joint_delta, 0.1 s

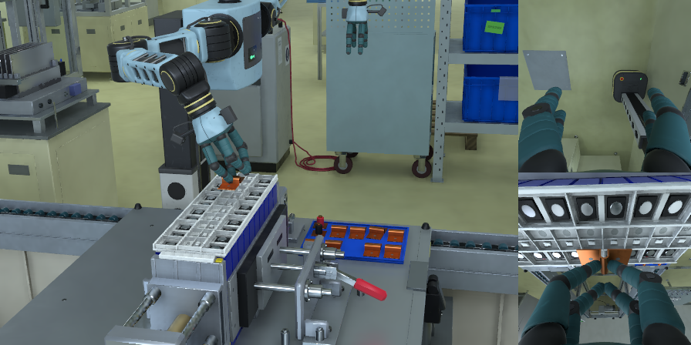R joints 93 121 -88 81 -74 73 48, 267 -706 265, 47 0 -88, 1 100 1, 6, tips 19 -11 130, 19 11 130, -19 5 131, -19 -6 131. L joints -5 108 18 121 112 -92 125, 370 342 338, 0 0 -100, 0 -100 0, 112, tips 19 66 131, 19 -66 131, -19 -66 131, -19 66 131. Torso joints 821. Base. Camera 666 -2009 734, -25 91 -33, 97 25 -3

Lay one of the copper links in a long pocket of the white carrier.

R516452500321518546369494t500507497i500489495m500487493r500513494 L499501500500500500500500 B500500500
